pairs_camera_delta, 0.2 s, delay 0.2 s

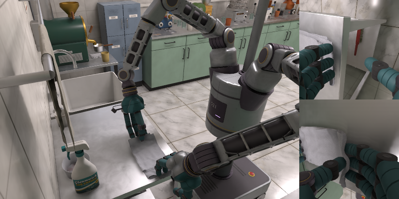R -54 203 1192, 22 97 6, -36 2 93, 0, tips 0 -21 231, 37 0 233, 0 7 236, -37 0 233. L 100 370 987, -25 52 81, 45 81 -38, 75, tips 0 53 232, 37 -50 235, 0 -50 235, -37 -50 235. Camera 1695, 0 -86 -52

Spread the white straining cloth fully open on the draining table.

R: position x=+0 y=+1 z=-1 grip=-1 thumb thumb_x=+0 thumb_y=+6 thumb_z=-2 index index_x=+0 index_y=+0 index_z=+0 middle middle_x=+0 middle_y=-8 middle_z=-3 ring ring_x=+0 ring_y=+0 ring_z=+0 | L: position x=-16 y=+9 z=-11 rotation rx=+0.0 ry=+6.5 rz=+3.7 grip=+1 thumb thumb_x=+0 thumb_y=+0 thumb_z=+0 index index_x=+0 index_y=+0 index_z=+0 middle middle_x=+0 middle_y=+0 middle_z=+0 ring ring_x=+0 ring_y=-1 ring_z=-1
